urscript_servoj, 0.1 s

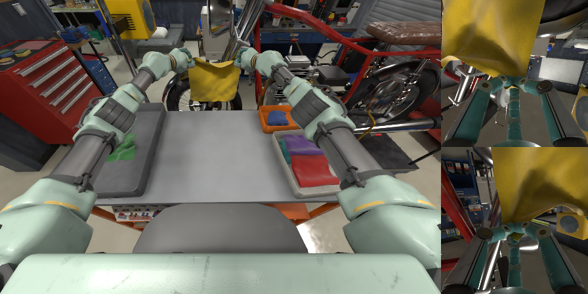R joints 82 9 -66 30 88 -23 -64, 890 -90 1179, 88 39 -28, -18 80 57, 0, tips 0 -7 146, 7 2 145, -9 6 147. L joints 78 15 -55 38 78 -29 -60, 885 150 1178, 89 -36 -28, 15 81 -57, 1, tips 0 7 146, 7 -3 145, -9 -5 146. Torso joints 458. Base. Head 0 52. Camera 104 0 1487, 61 0 -79, 0 -100 0
servoj([1.4282, 0.1519, -1.1594, 0.5168, 1.5382, -0.4097, -1.1173]) # right
rq_move(255) # right
set_thumb([0.000, -0.007, 0.146]) # right
set_index([0.007, 0.002, 0.145]) # right
set_middle([-0.009, 0.006, 0.147]) # right
servoj([1.3538, 0.2676, -0.9635, 0.6618, 1.3668, -0.5096, -1.0423]) # left
rq_move(253) # left
set_thumb([0.000, 0.007, 0.146]) # left
set_index([0.007, -0.003, 0.145]) # left
set_middle([-0.009, -0.005, 0.146]) # left
set_torso([0.458])
set_base([0.000, 0.000, 0.0000])
set_head([0.0000, 0.9067])

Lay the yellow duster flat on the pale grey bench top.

servoj([1.3810, 0.1329, -1.1168, 0.4804, 1.5717, -0.3658, -1.2370]) # right
set_thumb([0.000, -0.002, 0.144]) # right
set_index([0.003, 0.001, 0.142]) # right
set_middle([-0.003, 0.002, 0.143]) # right
servoj([1.3094, 0.2610, -0.9512, 0.6499, 1.3719, -0.4582, -1.1027]) # left
rq_move(255) # left
set_thumb([0.000, 0.005, 0.145]) # left
set_index([0.004, -0.002, 0.144]) # left
set_middle([-0.004, -0.003, 0.144]) # left
set_head([-0.0010, 0.9068])
